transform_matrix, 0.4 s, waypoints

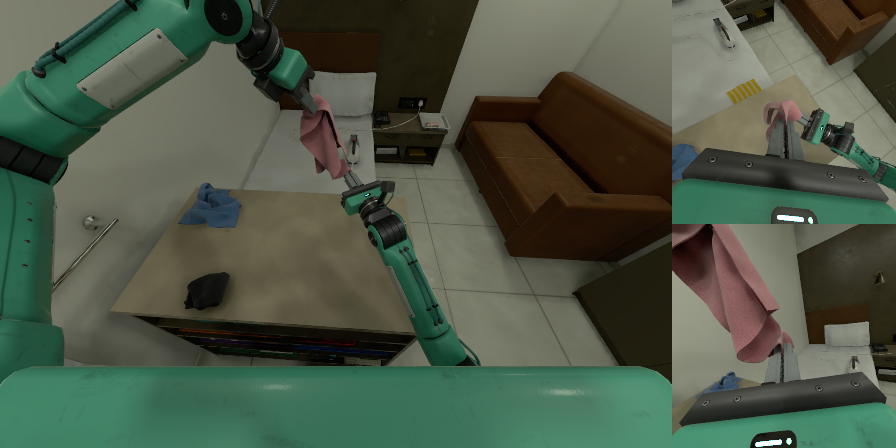R 644 -30 1115, 88 44 17, 45 -89 0, 2. L 607 54 1308, 44 -43 -79, -69 -72 1, 3. Base. Head 0 50. Camera 132 1 1504, 64 0 -77, 0 -100 0
right matrix: -0.151 0.448 0.881 0.644 -0.079 -0.894 0.441 -0.030 0.985 -0.003 0.171 1.115; gripper: 0.002
left matrix: 0.571 -0.693 0.441 0.607 -0.543 -0.721 -0.430 0.054 0.616 0.006 -0.788 1.308; gripper: 0.003
base: 0.000 0.000 0.000
head: 0.000 0.872

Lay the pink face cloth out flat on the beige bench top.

right matrix: 0.075 0.441 0.894 0.642 0.034 -0.898 0.440 -0.053 0.997 -0.003 -0.082 1.156; gripper: 0.003
left matrix: 0.570 -0.693 0.441 0.607 -0.544 -0.720 -0.430 0.059 0.616 0.005 -0.788 1.305; gripper: 0.000
